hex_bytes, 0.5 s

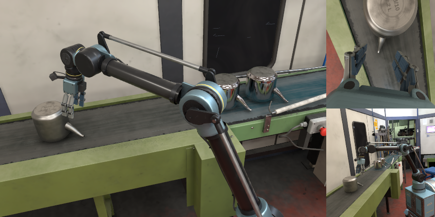R -420 678 1055, -25 97 7, 26 0 97, 80. Camera 843, -3 55 83, 100 6 0

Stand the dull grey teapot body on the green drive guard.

81282EC557FD8157E29D6
